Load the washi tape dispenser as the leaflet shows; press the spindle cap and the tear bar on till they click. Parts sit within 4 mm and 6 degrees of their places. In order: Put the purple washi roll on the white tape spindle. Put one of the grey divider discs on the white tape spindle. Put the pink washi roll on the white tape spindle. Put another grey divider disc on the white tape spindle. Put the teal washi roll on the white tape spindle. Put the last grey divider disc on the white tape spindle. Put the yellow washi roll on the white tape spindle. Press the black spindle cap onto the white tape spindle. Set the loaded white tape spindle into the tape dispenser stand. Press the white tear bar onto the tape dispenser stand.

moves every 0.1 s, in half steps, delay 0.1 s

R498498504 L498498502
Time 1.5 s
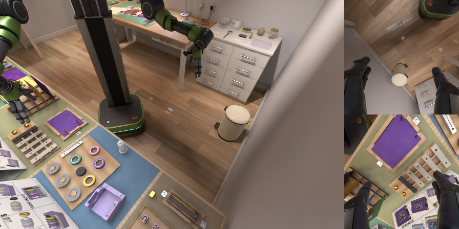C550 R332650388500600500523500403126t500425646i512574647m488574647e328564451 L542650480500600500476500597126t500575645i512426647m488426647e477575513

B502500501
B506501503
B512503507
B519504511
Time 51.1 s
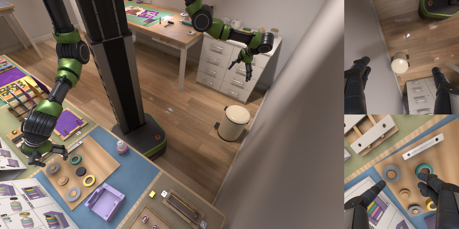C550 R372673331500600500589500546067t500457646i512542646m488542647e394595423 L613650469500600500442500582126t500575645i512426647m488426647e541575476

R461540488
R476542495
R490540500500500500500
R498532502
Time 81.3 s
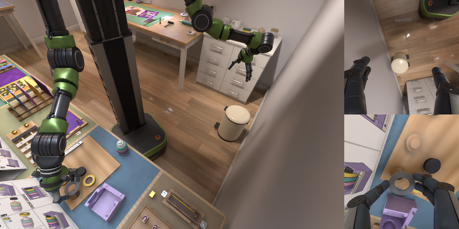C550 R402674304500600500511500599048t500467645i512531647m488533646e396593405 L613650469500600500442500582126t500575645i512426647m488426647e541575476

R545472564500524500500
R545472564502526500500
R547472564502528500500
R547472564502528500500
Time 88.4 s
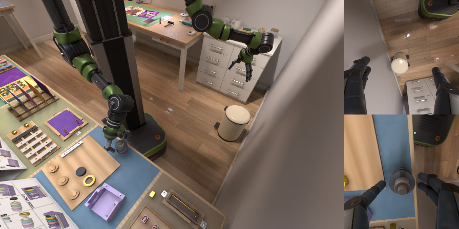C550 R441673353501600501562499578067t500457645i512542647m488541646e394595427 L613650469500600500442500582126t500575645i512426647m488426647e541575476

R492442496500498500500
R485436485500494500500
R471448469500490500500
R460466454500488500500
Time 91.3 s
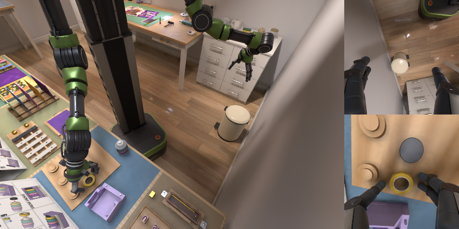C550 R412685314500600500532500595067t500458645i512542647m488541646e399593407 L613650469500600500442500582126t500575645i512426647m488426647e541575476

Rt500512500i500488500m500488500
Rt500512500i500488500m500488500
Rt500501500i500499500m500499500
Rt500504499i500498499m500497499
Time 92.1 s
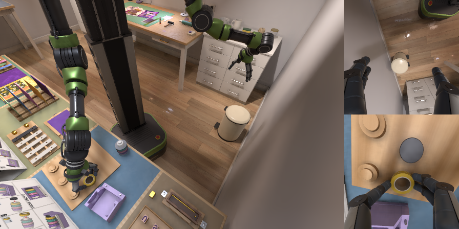C550 R412685314500600500532500595042t500471645i512529646m488530646e399593407 L613650469500600500442500582126t500575645i512426647m488426647e541575476

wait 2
R498494502
R496488502
R498474502
R500462506
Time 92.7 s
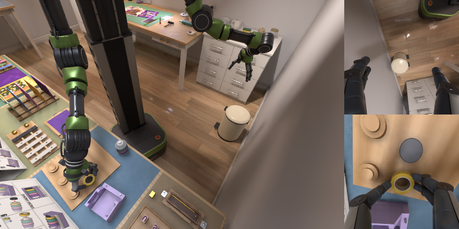C550 R412684314500600500532500595041t500471645i512529646m488530647e399593408 L613650469500600500442500582126t500575645i512426647m488426647e541575476

R505448512500502500500
R513440521500506500500
R522438533500510500500
R530442545500514500500
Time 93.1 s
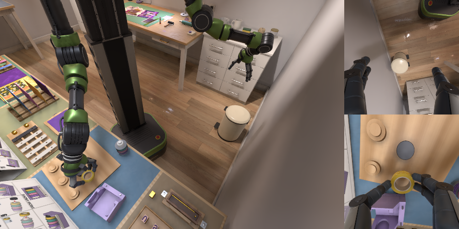C550 R413675317500600500534500594041t500471645i512529646m488530647e398594412 L613650469500600500442500582126t500575645i512426647m488426647e541575476

R536450552500516500500
R540456552500518500500
R540462554502520500500
R539466556502520498500
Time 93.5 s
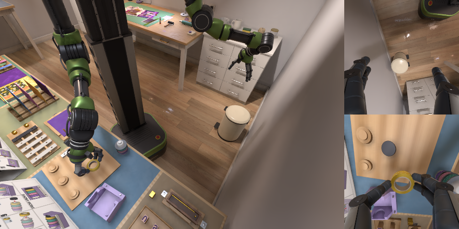C550 R420666325500600499543501590041t500471645i512529646m488530647e397595420 L613650469500600500442500582126t500575645i512426647m488426647e541575476

R539472558502520498500
R541476560502520500500
R543484562500520500500
R545490564500518500500
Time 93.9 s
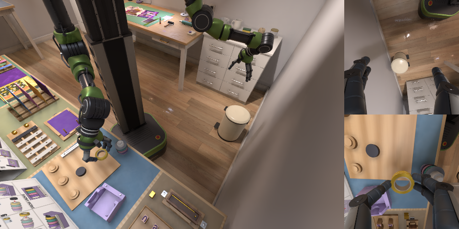C550 R428661336500600500554500584041t500471645i512529646m488530647e395595425 L613650469500600500442500582126t500575645i512426647m488426647e541575476

R543496562502514500500
R541498558502512500500
R536500550
R532502546
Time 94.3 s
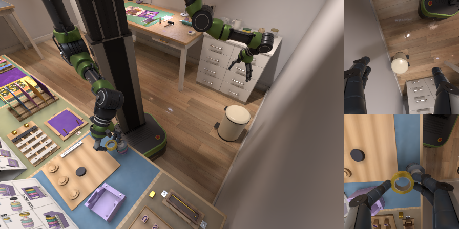C550 R436661346499600500562501579041t500471645i512529646m488530647e394595427 L613650469500600500442500582126t500575645i512426647m488426647e541575476

R524508535
R519516527
R511520517
R506520508
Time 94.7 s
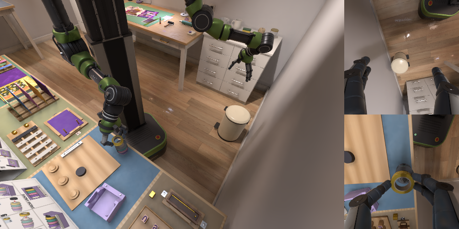C550 R440662352499600500562501578041t500471645i512529646m488530647e393595428 L613650469500600500442500582126t500575645i512426647m488426647e541575476

R502514502500500498500
R500510502
R498506500
hold
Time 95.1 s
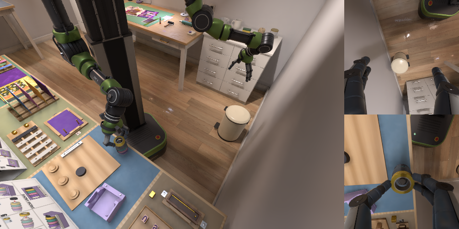C550 R441665353500600500562500578041t500471645i512529646m488530647e393595428 L613650469500600500442500582126t500575645i512426647m488426647e541575476

hold
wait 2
R498498502500500498500
R498500502500500496500
R496500502498500494500
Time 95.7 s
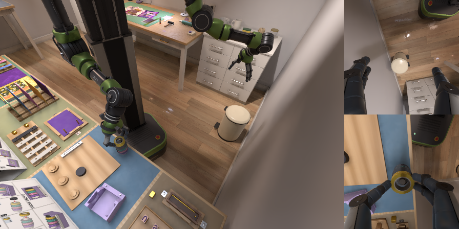C550 R441665353500600500562500578041t500471645i512529646m488530647e393595428 L613650469500600500442500582126t500575645i512426647m488426647e541575476

R496502502
R496504502
R498506500500500498500
R498506500
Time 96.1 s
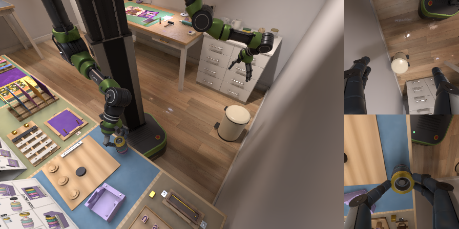C550 R441666353503600499562499578041t500471645i512529646m488530647e392595429 L613650469500600500442500582126t500575645i512426647m488426647e541575476

R498504500
R498504500
R496504500
R496504500
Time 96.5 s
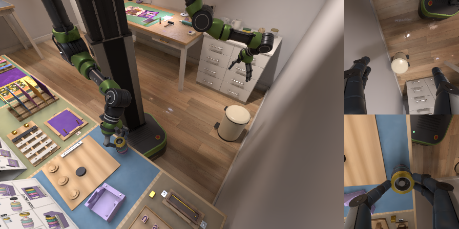C550 R441667353503600500562498578041t500471645i512529646m488530647e392595429 L613650469500600500442500582126t500575645i512426647m488426647e541575475

R496506500
R498508502
R498510502
R498510500
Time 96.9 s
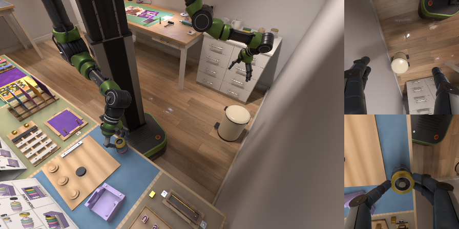C550 R441668353503600500562498578041t500471645i512529646m488530647e392595429 L613650469500600500442500582126t500575645i512426647m488426647e541575476

R498510500
R498508500i500491499m500488497
hold
R498504502
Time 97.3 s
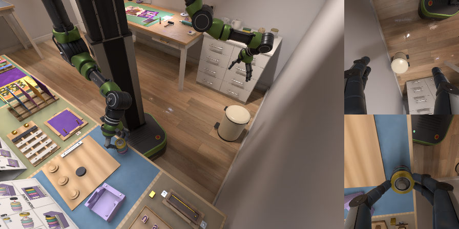C550 R441670353503600500562498578041t500471645i512529646m488530647e392595428 L613650469500600500442500582126t500575645i512426647m488426647e541575476

hold
R498502502
hold
hold
Rt500506499i500495499m500494499
